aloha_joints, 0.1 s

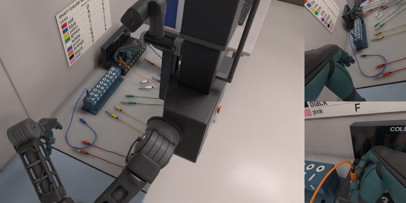R joints 3 44 5 93 83 -60 3, 540 -368 59, 2 64 -76, 100 2 4, 3, tips 19 33 107, 20 58 108, 7 45 63, -10 43 55. L joints 26 60 -9 117 95 -89 -33, 446 287 226, 0 0 -100, -34 94 0, 96, tips 15 12 123, 21 -106 124, 4 -106 125, -13 -107 122. Torso joints 380. Base. Camera -126 666 1148, 26 -60 -76, -90 -43 3
[0.460, 1.047, -0.155, 2.034, 1.652, -1.548, -0.575, 1.00, 0.015, 0.012, 0.123, 0.021, -0.106, 0.124, 0.004, -0.106, 0.125, -0.013, -0.107, 0.122, 0.046, 0.765, 0.094, 1.626, 1.444, -1.041, 0.044, 0.03, 0.019, 0.033, 0.107, 0.020, 0.058, 0.108, 0.007, 0.045, 0.063, -0.010, 0.043, 0.055, 0.380, 0.000, 0.000, 0.000]

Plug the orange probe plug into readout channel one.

[0.455, 1.049, -0.151, 2.037, 1.654, -1.548, -0.573, 1.00, 0.015, 0.012, 0.123, 0.021, -0.106, 0.124, 0.004, -0.106, 0.125, -0.013, -0.107, 0.122, 0.038, 0.757, 0.095, 1.611, 1.454, -1.045, 0.041, 0.12, 0.018, 0.027, 0.108, 0.019, 0.065, 0.107, 0.007, 0.044, 0.065, -0.010, 0.043, 0.058, 0.380, 0.000, 0.000, 0.000]
